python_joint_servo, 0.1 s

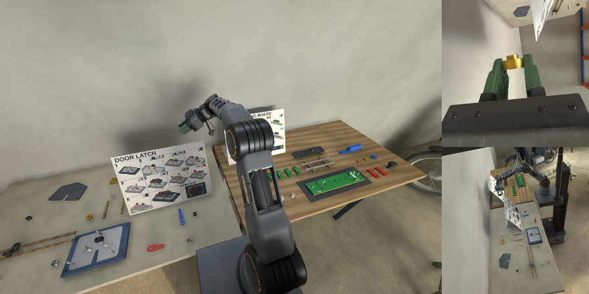R joints -2 37 71 58 74 78, 623 169 1195, 8 82 -57, -100 9 0, 25. Torso joints 582. Base. Camera 20 145 1615, 71 -19 -68, -26 -97 0
arm.servo_j([-0.028, 0.651, 1.238, 1.010, 1.294, 1.365])
arm.gripper.move(0.025)
torso.move(0.582)
base.move(0.000, 0.000, 0.000)

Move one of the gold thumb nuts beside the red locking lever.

arm.servo_j([-0.046, 0.479, 1.524, 1.039, 1.227, 1.275])
arm.gripper.move(0.000)
